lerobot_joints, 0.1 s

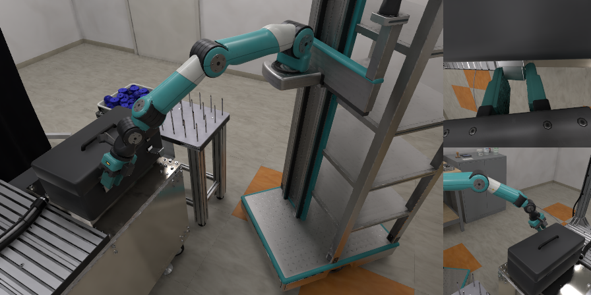R joints -17 81 45 6 23 61, 920 88 144, 50 6 -86, -63 -66 -41, 23. Torso joints 704. Camera 783 813 801, -23 -74 -63, -95 30 -1
{"j1.pos": -17.3, "j2.pos": 81.5, "j3.pos": 45.3, "j4.pos": 5.9, "j5.pos": 23.2, "j6.pos": 61.5, "grip.pos": 25, "t1.pos": 704.3}

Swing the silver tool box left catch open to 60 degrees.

{"j1.pos": -19.6, "j2.pos": 80.8, "j3.pos": 49.4, "j4.pos": 10.8, "j5.pos": 17.4, "j6.pos": 60.3, "grip.pos": 0, "t1.pos": 704.2}
